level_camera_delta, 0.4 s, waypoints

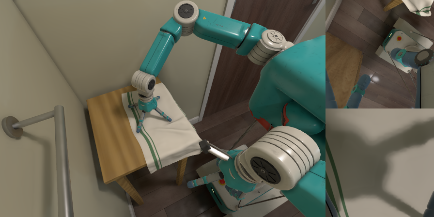R -84 615 448, 0 100 0, 92 0 -40, 126, tips 0 -105 99, 105 0 99, 0 105 99, -104 0 100. L 145 442 125, -8 98 16, -24 -17 96, 43, tips 0 28 123, 96 0 109, 0 -28 123, -96 0 109. Camera 1383, -3 78 62, 100 3 0

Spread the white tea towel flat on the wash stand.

R449502486501499499500t500500499i502500498m500501499r498500497 L499500500t500501500i500500500m500500500r500500500
